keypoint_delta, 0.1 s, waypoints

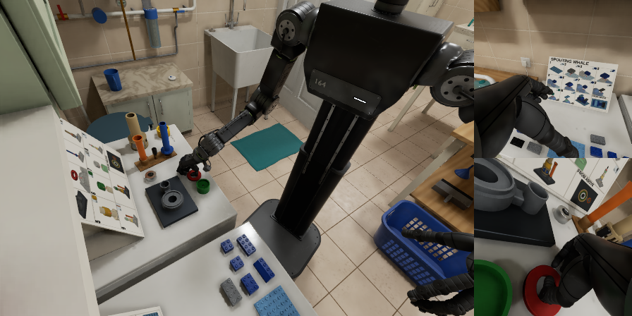R -137 732 596, 0 100 0, -100 0 7, 8, tips 14 24 91, 15 52 92, 5 36 62, -8 34 56, -18 32 50. L 291 324 122, -59 77 25, 38 -1 92, 81, tips 13 10 103, 18 -89 104, 3 -90 105, -11 -90 102, -24 -88 86. Base. Camera 1581, 6 71 70, 100 -9 0

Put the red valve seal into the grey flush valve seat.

R501500500493500500505499499t500504500i500494500m500500500r500500500l500500501 L500500500 B500500500
